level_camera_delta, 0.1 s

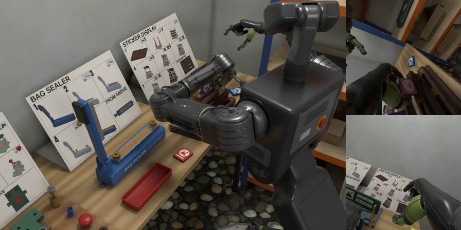R 258 673 1428, -65 76 0, -66 -56 51, 48, tips 15 3 125, 15 90 125, 6 44 74, -10 40 66, -21 39 59. L 207 832 1309, -30 91 29, -64 3 -77, 30, tips 14 -15 124, 15 -75 125, 6 -45 63, -10 -43 56, -22 -42 51. Base. Camera 946, 0 60 80, 100 0 0

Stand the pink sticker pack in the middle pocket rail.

R500500500500500500497t499503500i500498500m500500500r500500500l500500500 L500501500500500500485t500489499i501512498m500500500r500500500l500500500 B500500500
